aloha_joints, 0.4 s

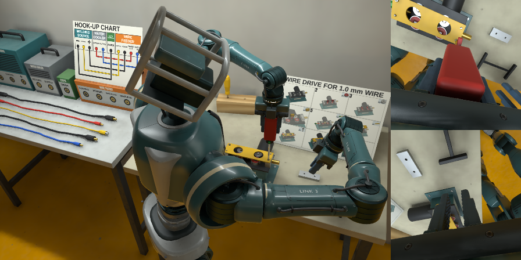R joints 88 31 -94 86 -71 80 -80, 462 -79 176, -24 27 -93, -74 -67 0, 19. L joints 107 31 -99 112 -76 85 -50, 392 84 260, 0 0 -100, 78 -63 0, 42. Torso joints 489. Base. Camera -175 -689 1045, 27 73 -63, 91 -41 -8
[1.864, 0.550, -1.726, 1.948, -1.334, 1.479, -0.880, 0.38, 1.528, 0.533, -1.649, 1.498, -1.234, 1.390, -1.388, 0.17, 0.489, 0.000, 0.000, 0.000]

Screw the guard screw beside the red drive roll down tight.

[1.860, 0.552, -1.730, 1.950, -1.341, 1.475, -0.881, 0.23, 1.528, 0.532, -1.649, 1.497, -1.234, 1.390, -1.389, 0.17, 0.489, 0.000, 0.000, 0.000]
